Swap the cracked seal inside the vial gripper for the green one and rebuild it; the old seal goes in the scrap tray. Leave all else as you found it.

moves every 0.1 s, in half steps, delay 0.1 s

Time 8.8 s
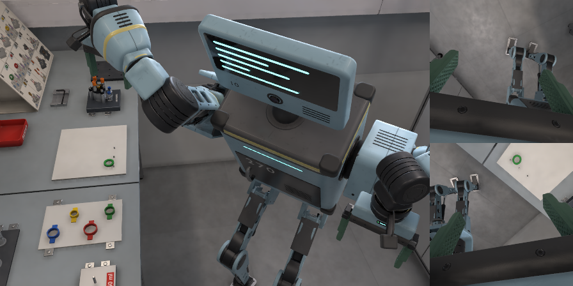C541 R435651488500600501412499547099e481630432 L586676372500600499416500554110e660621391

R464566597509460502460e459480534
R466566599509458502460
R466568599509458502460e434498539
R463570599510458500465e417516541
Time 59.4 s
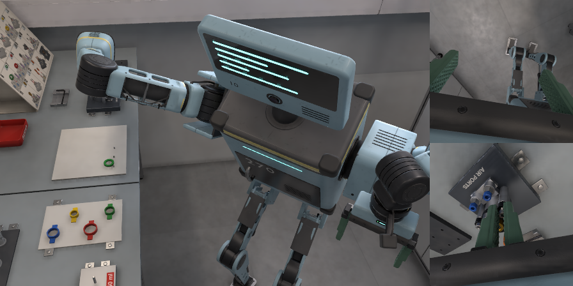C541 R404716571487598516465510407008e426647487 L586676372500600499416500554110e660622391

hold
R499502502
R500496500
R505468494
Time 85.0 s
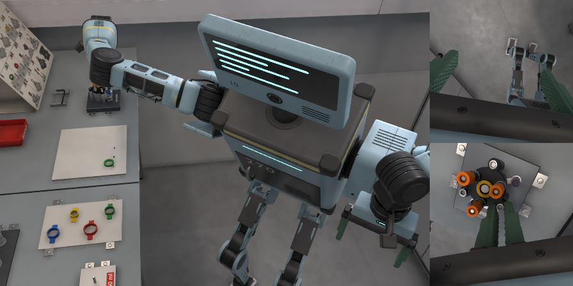C541 R402717585492598481439511578009e425660519 L586676372500600499416500554110e660621391

R496500502509392520500
R496500502508384522500
R494500501509384523500
R496498499506398521514
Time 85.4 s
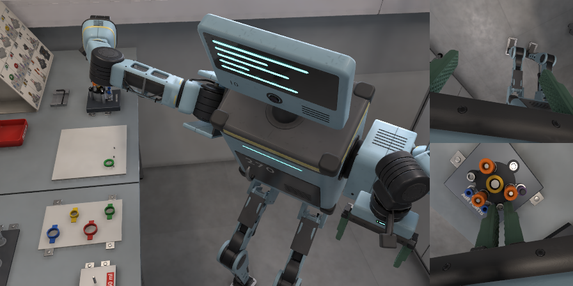C541 R402717585493598481403498524009e425660520 L586676372500600499416500554110e660621391

R500500500501480506505
R504502501495568488500
R503502500494610479500
R504500498492618478500
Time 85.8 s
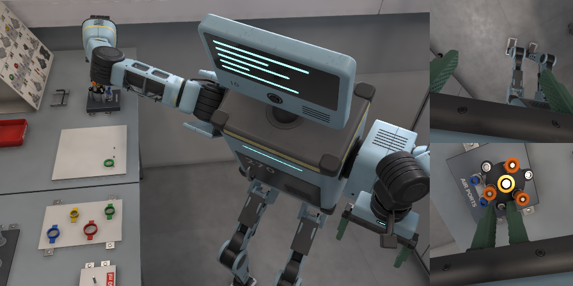C541 R402717585493598480400494507014e425659520 L586676372500600499416500554110e661621391

R503498497492616478500
R503500497492600481486
R500500500498520496500
R497502503504432514500
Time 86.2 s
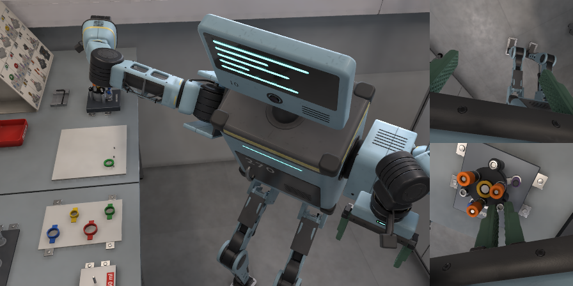C541 R402717585492598481439510578009e425660519 L586676372500600499416500554110e660621391

R496502502506392521500
R496500502508384522500
R496500502509384523500
R497500500509398520515
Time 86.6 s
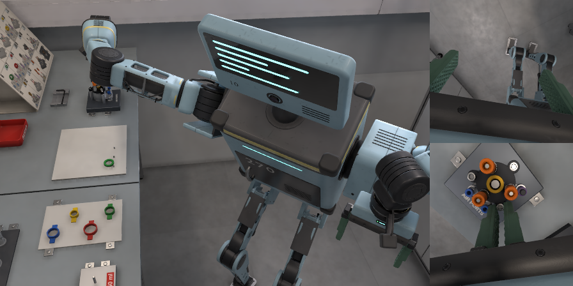C541 R402717585493598480403498524009e425660520 L586676372500600499416500554110e660621391

R500500500503476505505
R503500500495560491500
R503500500491598482500
R503500500491604480500
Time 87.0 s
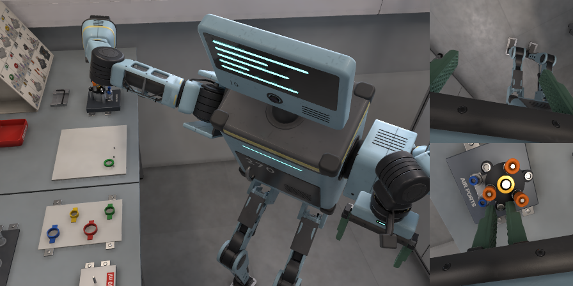C541 R402717585492598481400493504014e425660520 L586676372500600499416500554110e660621391

R504500498494604479500
R504500498492598481500
R501500498495562488500
hold
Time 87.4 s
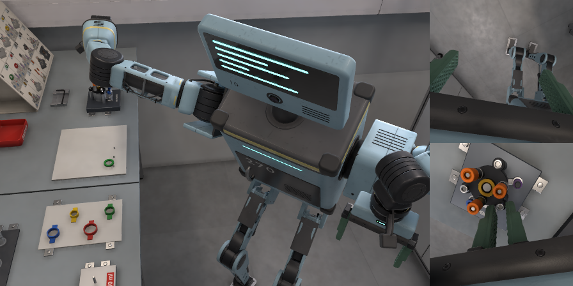C541 R402717585492598481431509572014e425660519 L586676372500600499416500554110e660621391

hold
hold
R498500499504456508486
R497500500507412516500
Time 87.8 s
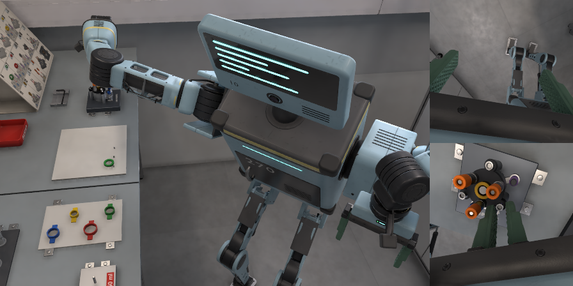C541 R402717585492598481439511578014e425660519 L586676372500600499416500554110e660621391

R496500502508396522500
R494500501508394522500
R494498501509396520500
R496498499506410518515
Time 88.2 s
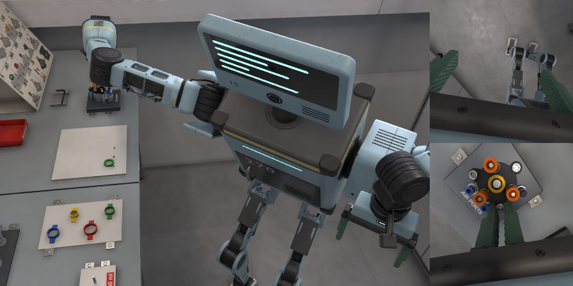C541 R402717585492598481402496519009e425660520 L586676372500600499416500554110e660621391

R500498500500486503505
R503500500495570488500
R503502500492610481500
R504502498492616478500
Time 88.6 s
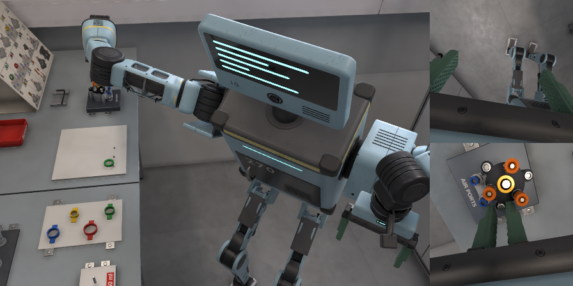C541 R402717585493598481400494507014e425660520 L586676372500600499416500554110e661621391

R503500497491616477500
R503498497492600481486
R502500501498518496500
R497500503504432514500
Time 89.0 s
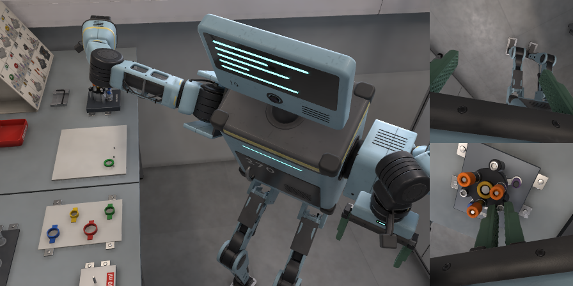C541 R402717584492598481438511578009e425661519 L586676372500600499416500554110e660621391

R497500503508392522500
R496500502509384523500e503490503
R496500502511384522500
R496498502509400520515
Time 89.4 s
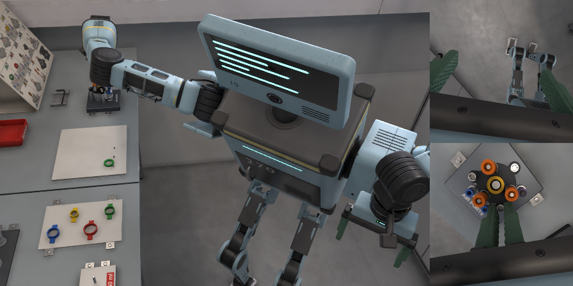C541 R402717585493598480403497524009e425660520 L586676372500600499416500554110e660622391

R499500502502482504505
R503500500495568488500
R504502498491610480500
R504500498492616478500
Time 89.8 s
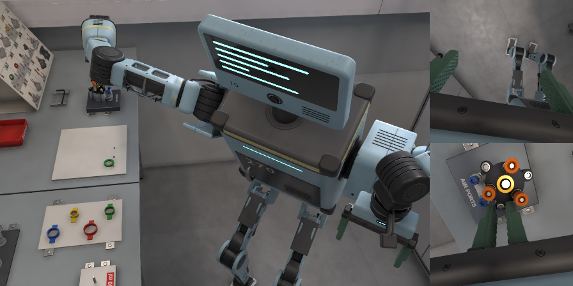C541 R402717585493598481400494507014e425659520 L586676372500600499416500554110e661622391

R504500498492616478500
R503500497492600481486
R500500497498520496500
R497500500504432514500
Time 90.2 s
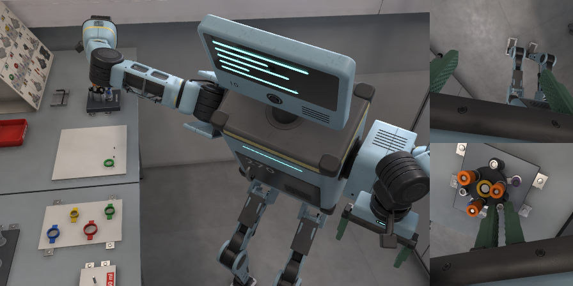C541 R402717585493598481438510578009e425660519 L586676372500600499416500554110e660622391

R496500502506390521500
R496500502508384522500
R494500501509384523500
R496500499508400522514
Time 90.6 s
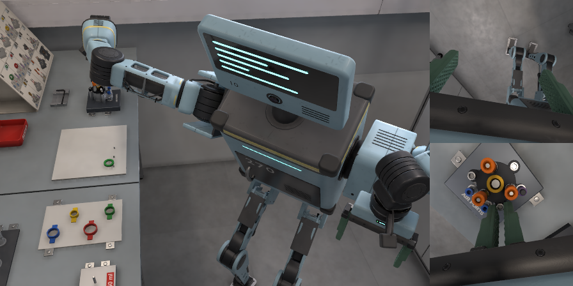C541 R402717585493598480403498524009e425660520 L586676372500600499416500554110e660622391

R500500500502482504505
R503500500496568486500
R503500500492608481500
R504502498491616480500
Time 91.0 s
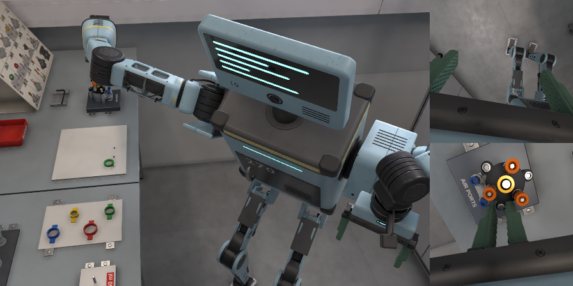C541 R402717585493598481400494507014e425659520 L586676372500600499416500554110e661622391

R504500498491616477500
R503498497492600481486
R500500500498520496500
R499500502505434512500
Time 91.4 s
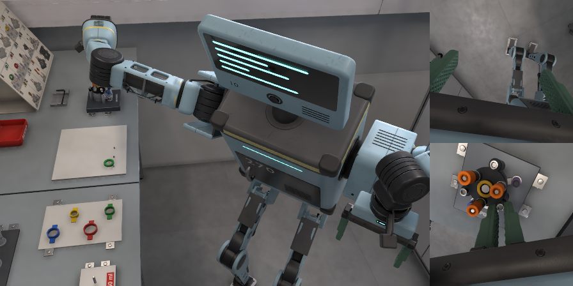C541 R402717585492598481438510578009e425660519 L586676372500600499416500554110e660622391

R496500502508392519500
R496500502508384522500
R494500501509384523500
R497500500508400522515
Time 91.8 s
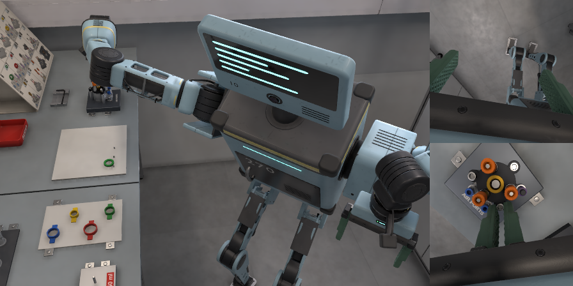C541 R402717585493598480403498524009e425660520 L586676372500600499416500554110e660622391

R500500500502480504505
R503500500495568488500
R501502498492610481500
R503502500492616478500
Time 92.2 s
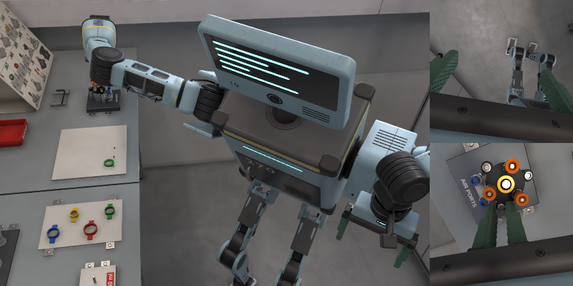C541 R402717585492598481400494507014e425660520 L586676372500600499416500554110e661622391

R504500498491616477500
R504498498491600480486
R500500500498524496500
R499500502505442512500
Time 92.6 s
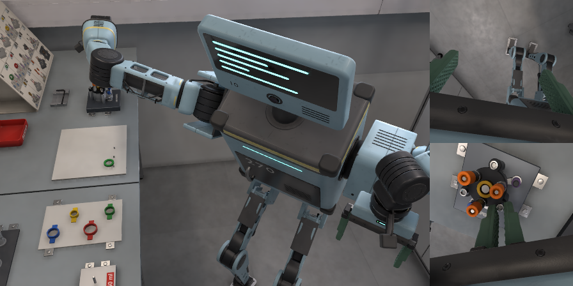C541 R402717584493598480439511578009e425660519 L586676372500600499416500554110e660622391

R496500502508402519500
R496500502508394519500
R494500501508396519500
R496500499508404519515
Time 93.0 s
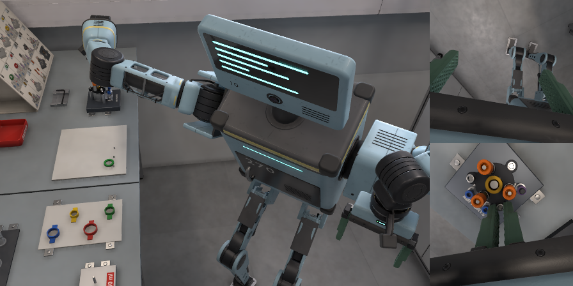C541 R402717585493598481405499531008e425660520 L586676372500600499416500554110e660622391

R497500500504438514505
R500500500
hold
R500500500500508500500
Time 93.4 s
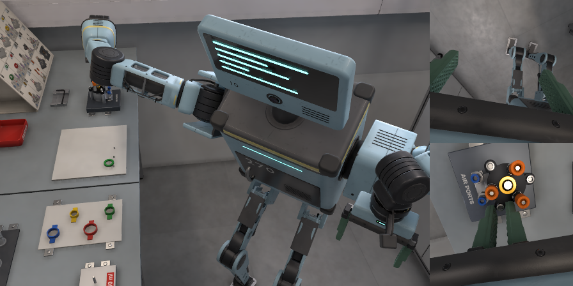C541 R401717585493598480402489484013e425660520 L586676372500600499416500554110e660622391

R502500501498548490500
R503500500494590482500
R504500498491610480500
R504500498491610480500
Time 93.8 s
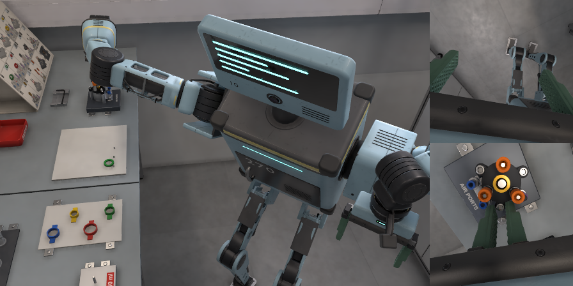C541 R402717585493598481402496519013e425660520 L586676372500600499416500554110e660622391

R504500498492590481500
R501500498495560488487
R500500500502496501500
R499500502505436512500
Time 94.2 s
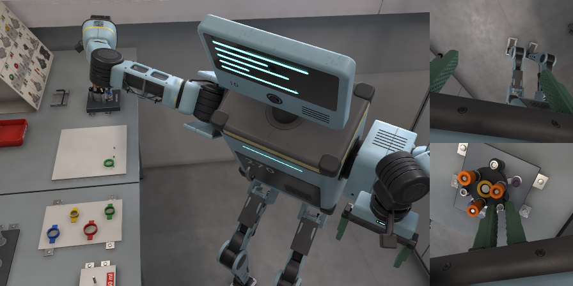C541 R402717585493598480435510575009e425661519 L586676372500600499416500554110e660622391

R496500502506410518500
R496500502506404518500e503490505
R496500502508404519500
R497500500508412519500
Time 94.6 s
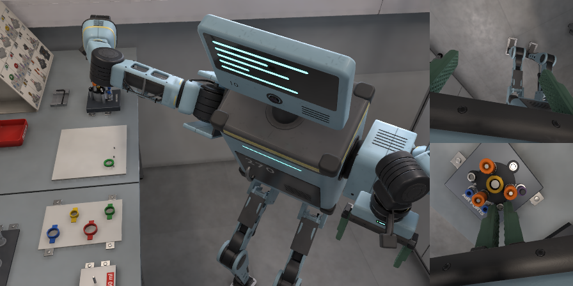C541 R402717585493598480404498527009e425660520 L586676372500600499416500554110e660621391

R498500499505446512500
R500500500502480504500
hold
hold
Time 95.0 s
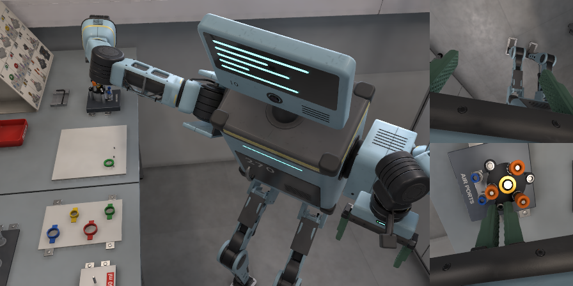C541 R401717585493598481402490484008e425659520 L586676372500600499416500554110e660621391

R500500500499500502514
R500500500500500500505
hold
hold
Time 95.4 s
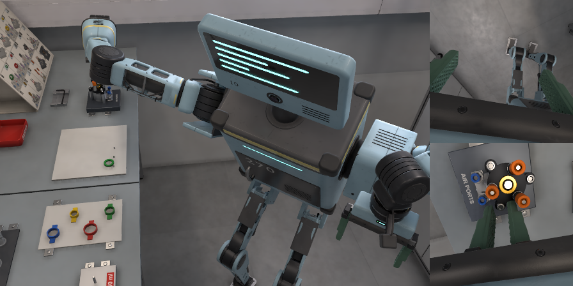C541 R401717585493598481402490484021e425659520 L586676372500600499416500554110e660621391

R500500500498508499500
R503500500496548492500
R504502501493590484500
R504500498492608478500
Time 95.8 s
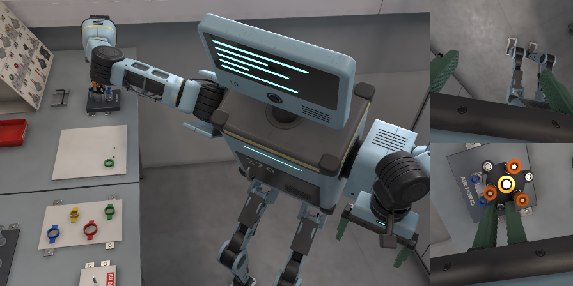C541 R402717585492598481400492499013e425659520 L586676372500600499416500554110e660621391

R504500498492608478500
R503500497494592482500
R503500497495560488487
R500500500499496502500
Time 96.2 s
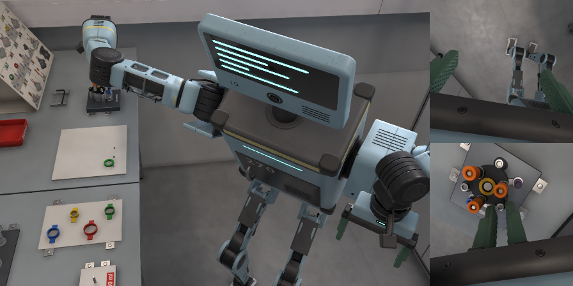C541 R402717585493598481428508569013e425660519 L586676372500600499416500554110e660621391

R497500503504436514500
R496500502506410518500
R496500502508404519500
R496500502508404519500
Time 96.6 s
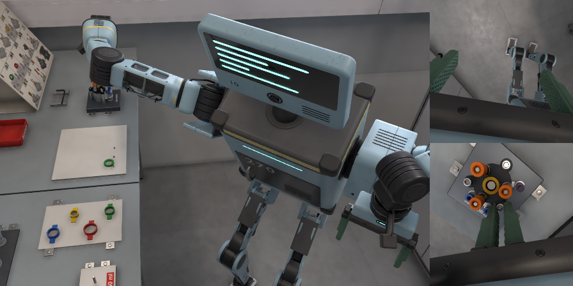C541 R402717585493598480410502543009e425660520 L586676372500600499416500554110e660621391

R496500502509412518515
R497500500505444512505
R500500500500488503500
R503500500496546492500
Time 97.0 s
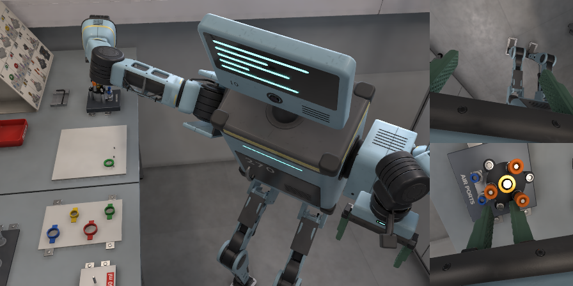C541 R401717585493598481402490485017e425659520 L586676372500600499416500554110e660621391

R503500500494590482500
R504500498492610478500
R504500498491610480500
R504500498493592484500
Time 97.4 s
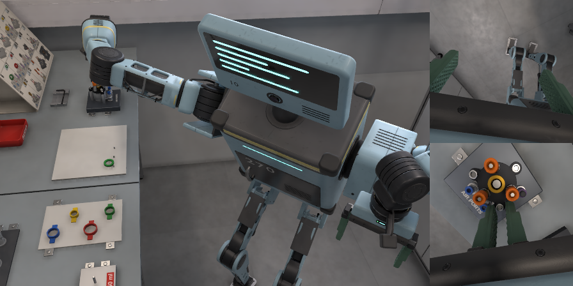C541 R402717585493598481408501539014e425660520 L586676372500600499416500554110e660621391

R501500498495560488487
R498500499500496500500
R499502502505436512500
R496502502506408518500
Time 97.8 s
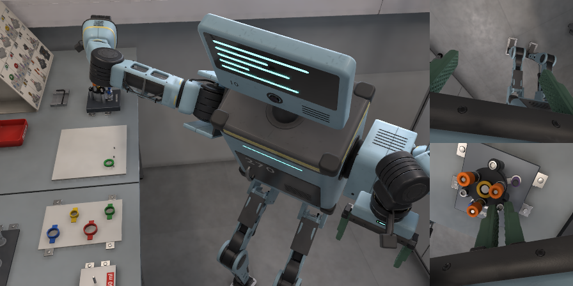C541 R402717585493598481430509571009e425660519 L586676372500600499416500554110e660621391

R496500502506404518500
R497500500508406519500
R497500500508412519500
R497500500504444511500
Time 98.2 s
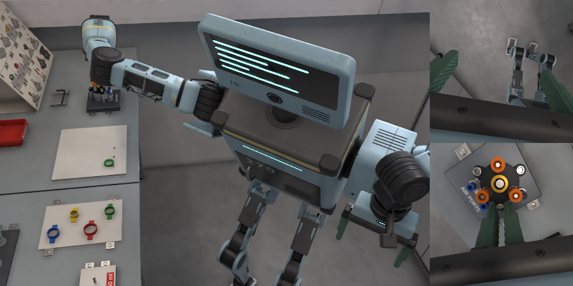C541 R402717585493598481401495509009e425659520 L586676372500600499416500554110e660621391

R500500500502480504500
hold
R500500500
hold
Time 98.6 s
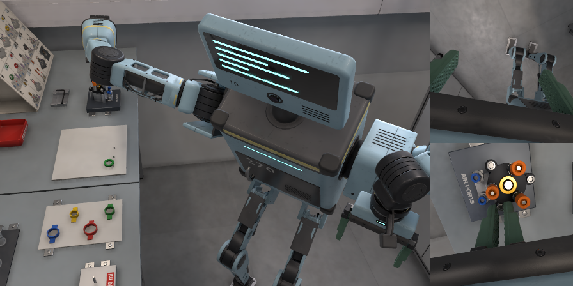C541 R401717585492598481402489484009e425659520 L586676372500600499416500554110e660621391

R500498500
R500496500
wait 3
R500502500
R500504500500500500515
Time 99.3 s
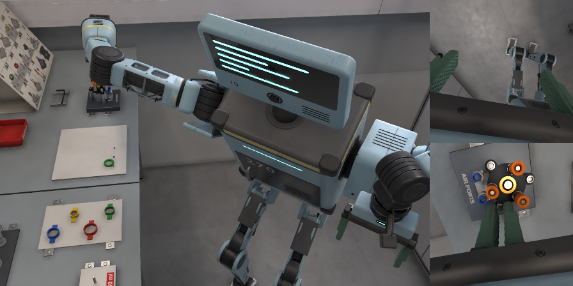C541 R401716585492598481402489484009e425659520 L586676372500600499416500554110e660621391

R500502500500500500505
hold
hold
R500496503
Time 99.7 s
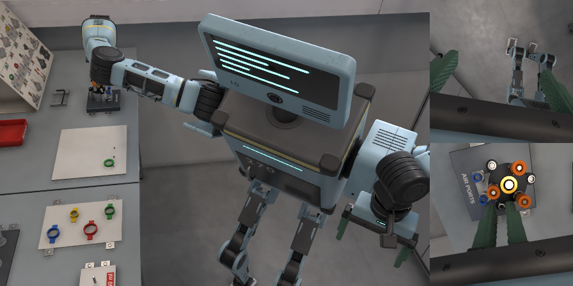C541 R401717585492598481402489484014e425659520 L586676372500600499416500554110e661621391

R502468507
R504442511500502500500
R501442508501510498500
R496458502504520495500
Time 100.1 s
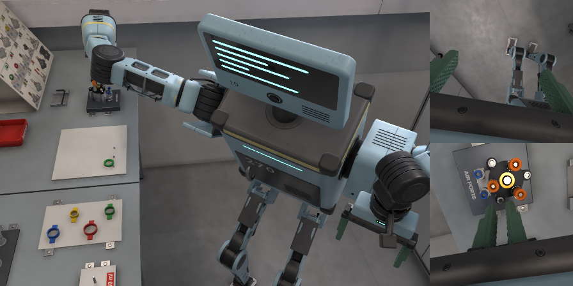C541 R402710586493598481402489484014e426658521 L586676372500600499416500554110e660621391

R487480494506540492500
R482496488510556488500
R480502483511564486500
R480504483511566486500
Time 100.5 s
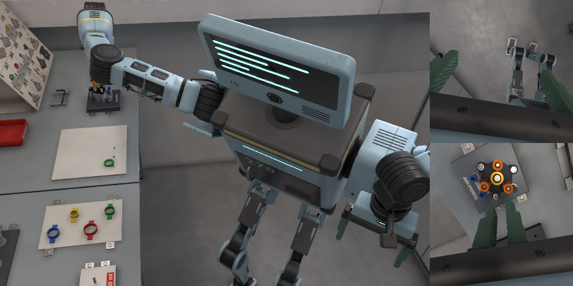C541 R399705586494599488401496512014e425657518 L586676372500600499416500554110e660621391

R480506483511566486500
R481506482513566485500
R480504481513566485500
R480504481511566486500
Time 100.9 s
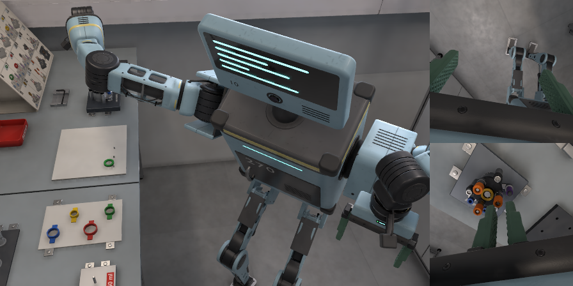C541 R395705582502600498418503558014e423659511 L586676372500600499416500554110e660621391

R480504481511566486500
R481502482511566486500
R482502480511566486500
R484504482510562488500
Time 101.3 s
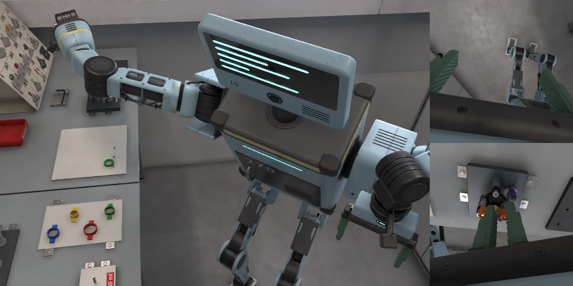C541 R391706578513599503456503590014e422663510 L586676372500600499416500554110e660621391

R489502488506538492500
R497500497503514497500
R500500500
hold
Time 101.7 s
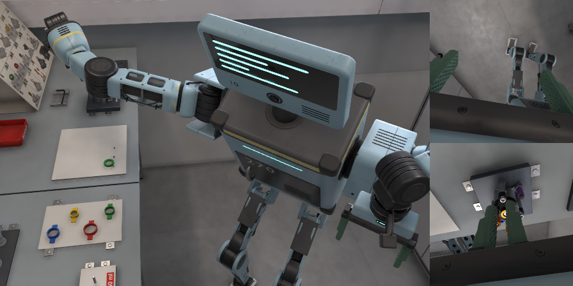C541 R388706575521598503485500599014e422664512 L586676372500600499416500554110e661621391

R500504500
R504522501
R507542504
R510546503
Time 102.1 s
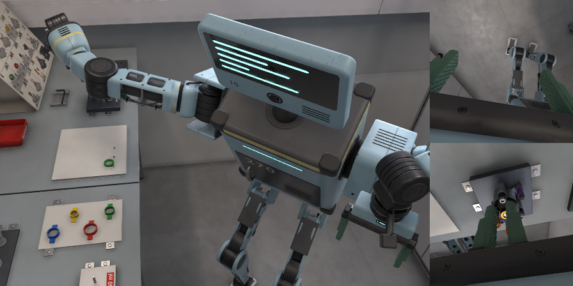C541 R389708576521598503485500599014e422665511 L586676372500600499416500554110e660621391

R509542502
R506532502
R504520501
R503510500
